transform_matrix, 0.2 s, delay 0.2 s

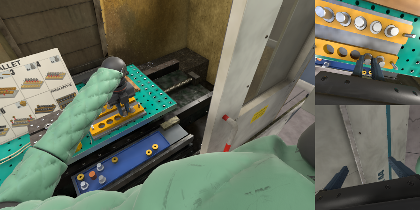R 240 -275 724, 81 8 -58, -57 -10 -81, 110. L 701 247 1003, 0 0 -100, 8 -100 0, 20. Base. Camera 135 370 1568, 64 -32 -70, -49 -87 -4
right matrix: 0.123 -0.572 0.811 0.240 -0.992 -0.097 0.082 -0.275 0.032 -0.815 -0.579 0.724; gripper: 0.110
left matrix: 0.997 0.084 0.001 0.701 0.084 -0.997 -0.001 0.247 0.001 0.001 -1.000 1.003; gripper: 0.020
base: 0.000 0.000 0.000

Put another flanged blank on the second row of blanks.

right matrix: 0.123 -0.572 0.811 0.240 -0.992 -0.097 0.082 -0.276 0.031 -0.815 -0.579 0.724
left matrix: 0.997 0.083 0.000 0.700 0.083 -0.997 -0.002 0.247 0.000 0.002 -1.000 1.006; gripper: 0.031
